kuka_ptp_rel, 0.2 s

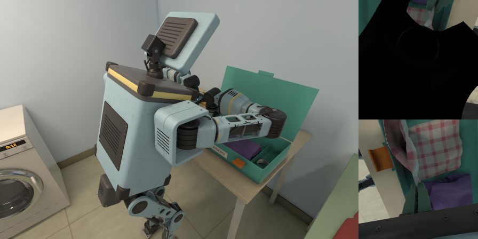R joints 108 29 -90 123 78 -85 4, 394 -61 951, 13 10 -99, 99 0 13, 3. L joints 110 29 -88 123 80 -86 3, 395 58 976, 14 -11 -98, -99 1 -15, 2. Torso joints 445. Base. Camera -260 -623 1547, 50 67 -55, 79 -61 -2

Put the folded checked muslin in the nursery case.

R: PTP_REL {A1 -0.60, A2 0.10, A3 0.36, A4 -2.81, A5 1.33, A6 0.79, A7 -2.86}
R: GRIP(0.0)
L: PTP_REL {A1 -0.42, A2 -0.42, A3 -0.02, A4 -3.07, A5 1.24, A6 0.00, A7 -2.65}
L: GRIP(0.1)
